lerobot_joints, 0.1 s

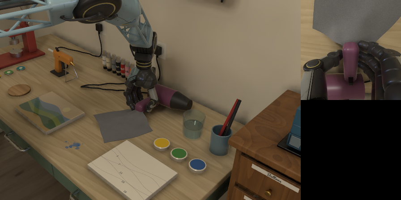R joints 28 79 45 74 120 -53 118, 850 -44 794, -1 0 -100, -4 100 1, 32, tips 0 -29 176, 30 25 176, 0 26 178, -30 27 178. Torso joints 630. Camera 40 -830 1534, 62 57 -53, 69 -73 2
{"j1.pos": 28.0, "j2.pos": 78.6, "j3.pos": 44.5, "j4.pos": 73.9, "j5.pos": 120.0, "j6.pos": -52.5, "j7.pos": 118.2, "grip.pos": 21, "thumb_x.pos": 0.0, "thumb_y.pos": -29.2, "thumb_z.pos": 175.5, "index_x.pos": 30.3, "index_y.pos": 25.3, "index_z.pos": 176.4, "middle_x.pos": 0.0, "middle_y.pos": 26.4, "middle_z.pos": 178.1, "ring_x.pos": -30.3, "ring_y.pos": 27.5, "ring_z.pos": 178.0, "t1.pos": 630.4}

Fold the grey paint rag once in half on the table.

{"j1.pos": 27.2, "j2.pos": 79.2, "j3.pos": 44.0, "j4.pos": 71.5, "j5.pos": 120.4, "j6.pos": -52.1, "j7.pos": 121.3, "grip.pos": 11, "thumb_x.pos": 0.0, "thumb_y.pos": -5.3, "thumb_z.pos": 166.5, "index_x.pos": 30.3, "index_y.pos": 14.7, "index_z.pos": 174.6, "middle_x.pos": 0.0, "middle_y.pos": 14.6, "middle_z.pos": 174.6, "ring_x.pos": -30.3, "ring_y.pos": 15.1, "ring_z.pos": 174.0, "t1.pos": 630.6}
